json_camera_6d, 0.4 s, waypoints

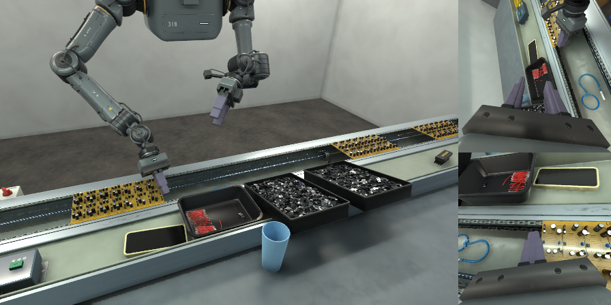R -213 128 935, 43 88 -19, -81 28 -51, 0. L -39 -108 886, -37 89 -27, 11 34 94, 40. Base. Camera 595, 2 -86 -50
{"right": {"position": [-0.213, 0.128, 0.935], "rotation": [0.398, -0.371, -0.839, -0.812, 0.283, -0.510], "gripper": 0.000}, "left": {"position": [-0.039, -0.108, 0.886], "rotation": [-0.921, -0.318, 0.224, 0.112, 0.336, 0.935], "gripper": 0.040}, "base": [0.000, 0.000, 0.000]}

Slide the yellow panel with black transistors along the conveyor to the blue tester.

{"right": {"position": [-0.294, 0.143, 0.904], "rotation": [0.364, -0.370, -0.855, -0.844, 0.255, -0.471], "gripper": 0.001}, "left": {"position": [-0.040, -0.108, 0.886], "rotation": [-0.921, -0.318, 0.224, 0.112, 0.336, 0.935], "gripper": 0.040}, "base": [0.000, 0.000, 0.000]}
